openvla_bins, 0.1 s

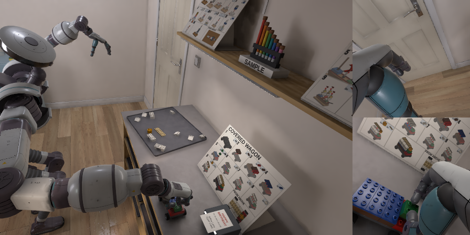R 6 376 895, -5 85 53, 95 -13 28, 7, tips 24 39 133, 27 76 135, 9 55 82. L -607 -514 1693, -11 84 53, -78 26 -57, 119, tips 21 14 152, 30 -130 154, 6 -130 154. Camera 866, 11 -84 -53

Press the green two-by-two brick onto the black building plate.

128 129 129 128 128 128 0 128 129 127 128 127 128 128 128 128 128 128 128 128 128 128 255 128 128 128 128 128 128 128 128 128
